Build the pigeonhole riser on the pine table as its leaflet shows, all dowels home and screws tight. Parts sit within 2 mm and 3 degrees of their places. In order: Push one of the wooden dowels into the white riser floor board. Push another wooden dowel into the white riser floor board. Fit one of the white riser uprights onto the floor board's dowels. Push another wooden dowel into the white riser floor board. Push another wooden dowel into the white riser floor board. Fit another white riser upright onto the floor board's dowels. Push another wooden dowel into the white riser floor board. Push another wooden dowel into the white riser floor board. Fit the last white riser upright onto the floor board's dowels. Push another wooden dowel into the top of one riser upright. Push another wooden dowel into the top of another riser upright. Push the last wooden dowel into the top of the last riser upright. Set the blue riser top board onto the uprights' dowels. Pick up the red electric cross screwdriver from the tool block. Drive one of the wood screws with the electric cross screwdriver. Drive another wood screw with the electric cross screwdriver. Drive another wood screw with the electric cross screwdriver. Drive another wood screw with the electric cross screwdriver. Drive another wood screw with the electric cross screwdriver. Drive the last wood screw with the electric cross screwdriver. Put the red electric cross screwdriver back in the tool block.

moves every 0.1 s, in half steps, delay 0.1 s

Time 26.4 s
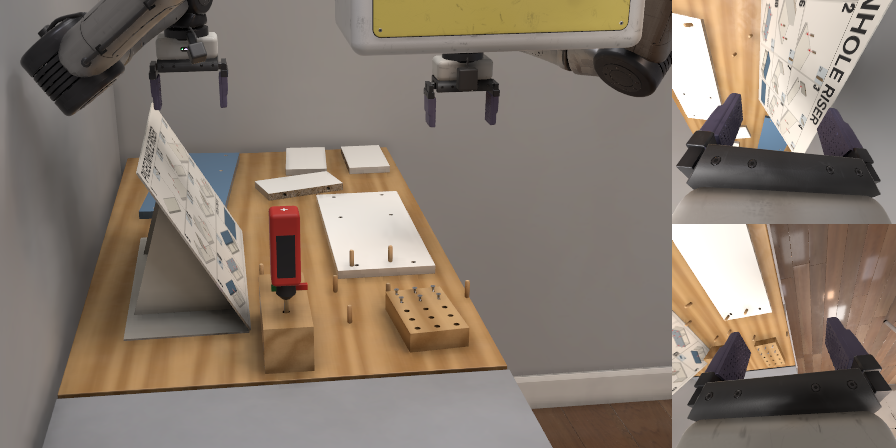C521 R554611669499600498599501513094e609569610 L442596645499600501400499492094e415562569

hold
R500496500 L500496500
R500482500e500482500 L500482500e500482500
R500466500e500464500 L500466500e500464500
R498452501e500454500 L498452501e500452500
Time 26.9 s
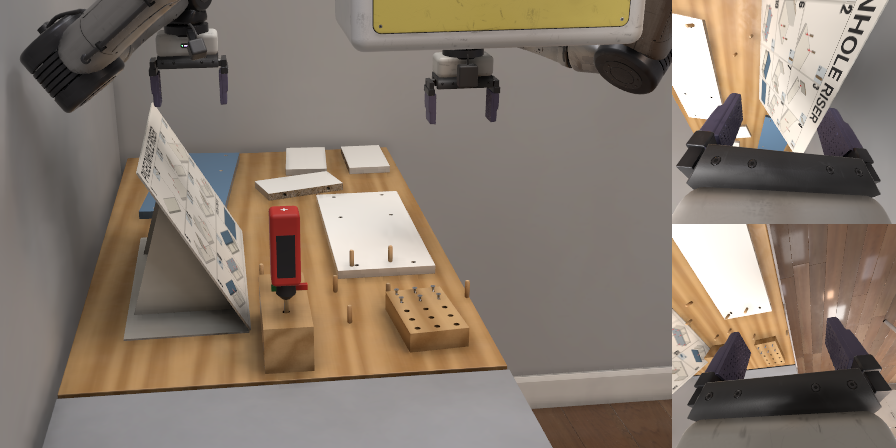C521 R554609669499600498599501512094e609568610 L442593645499600501400499492094e415561569

R500446500e501454502 L500446500e498452501
R500448500e501454502 L500448500e498454501
R500454500e500456500 L500454500e500456500
R500458500e500456500 L500460500e500458500
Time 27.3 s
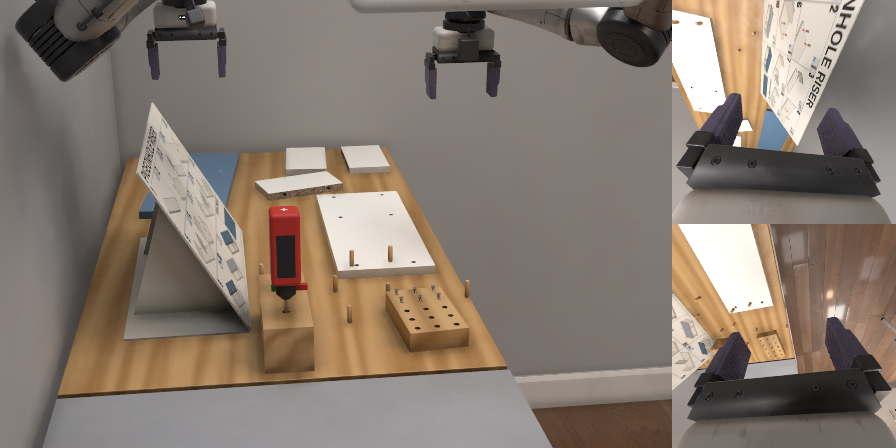C521 R554598670499600498599501512094e609558610 L442582645499600501400499492094e415551569

R500458500e500458500 L500460500e500458500
R500466500e499460498 L500464500e502460499
R500480500e498470497 L500478500e503470498
hold
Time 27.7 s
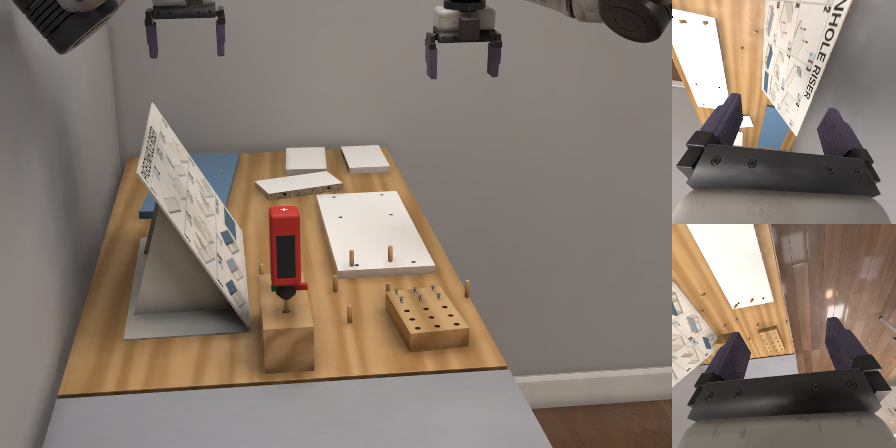C521 R554590670499600498599501513094e609549610 L442574645499600501400499492094e415543569

hold
hold
R500498500
R500498500500500500466 L500498500500500500466
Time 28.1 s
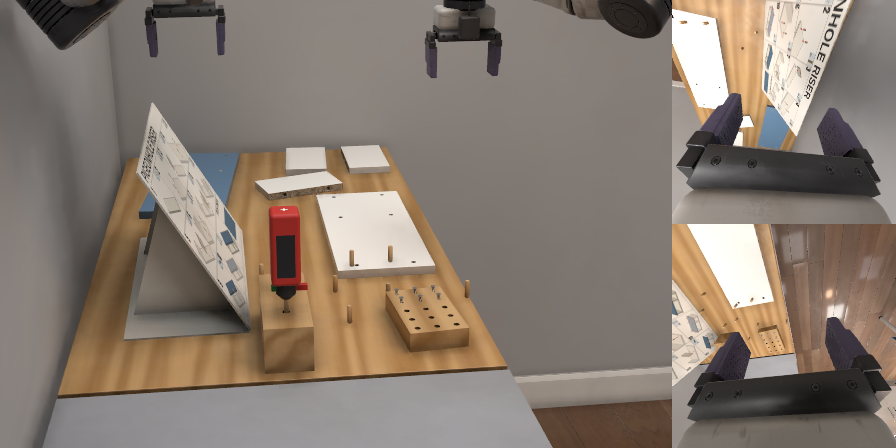C521 R554590670499600498599501513094e609547610 L442575645499600501400499492094e415541569

R501504492500498500500 L506504508
R503512478500496500500 L513510520
R507526451500490500500 L532522544
R510540423500484500500 L549536568
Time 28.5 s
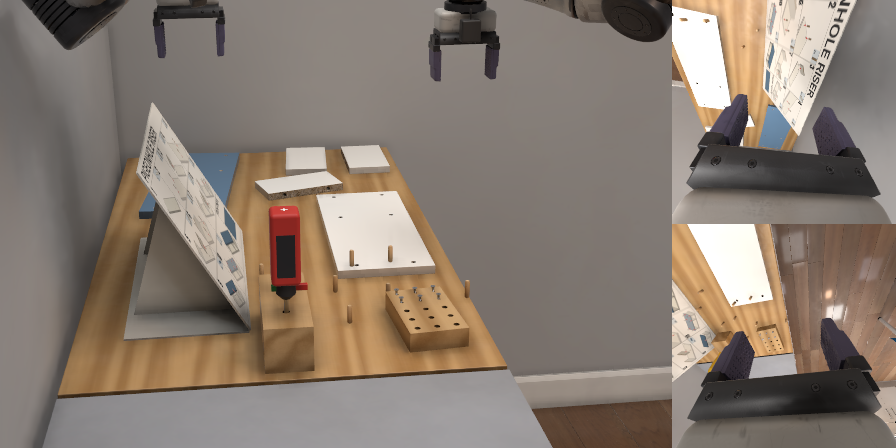C521 R554591666499600498599501515079e610548609 L444576648499600501400499492077e417541570

R514552402500480500500 L564544572500502500500
R515558394500480500500 L570544557500506500500
R514560389500478500500 L569540517501510502500
R517558390500478500500 L566536474501516502500
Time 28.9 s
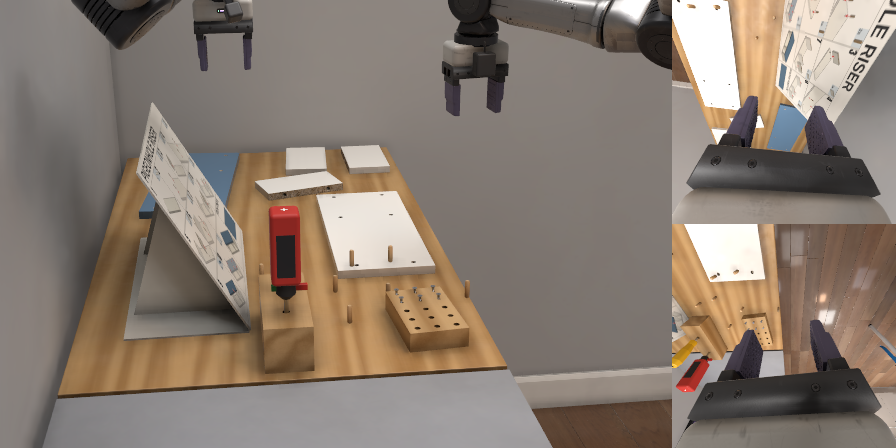C521 R557602646500600499596501528060e619556598 L457585660499600500400499494060e430544583

R519558388497478500500 L562534433500520500500
R520558390497478500500e549516443 L562532408500524500500
R520558393500478500500 L562530398502526499500
R521558391500478500500 L565530395500526500500
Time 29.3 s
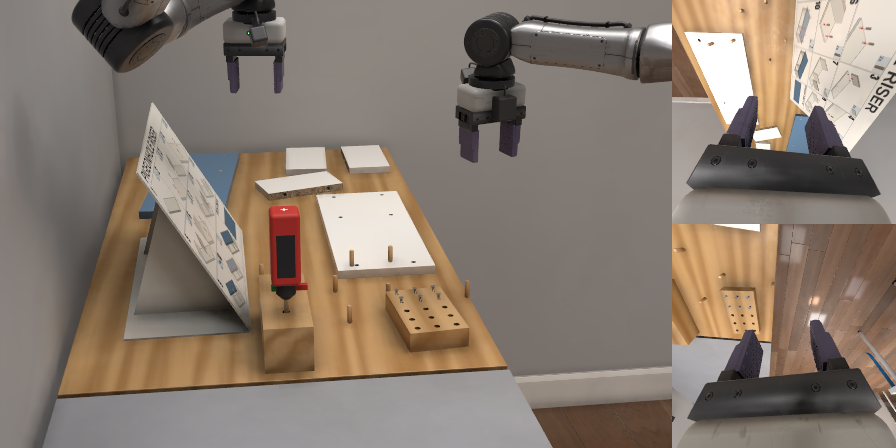C521 R560614623500600498590501544060e629562584 L470591646499600501400498510060e431550576

R520560390500478500500 L564530394499526498500
R520560393500478500500 L565528392499526498500
R518558394498478501500 L565528392499526498500
R517554400498480501500 L565528395500526500500
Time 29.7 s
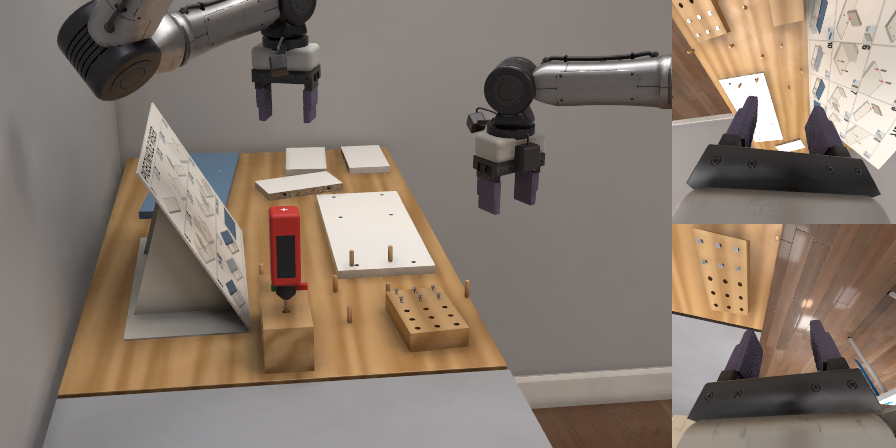C521 R564627600500600498582501558060e637564572 L483598623499600502404499528060e429556564

R515544419500484500500 L564526401500526500500
R508530443500488500500 L564526404498524501500
R502514470 L553522422497520500500
R501504489500498500500 L536516446499514498500
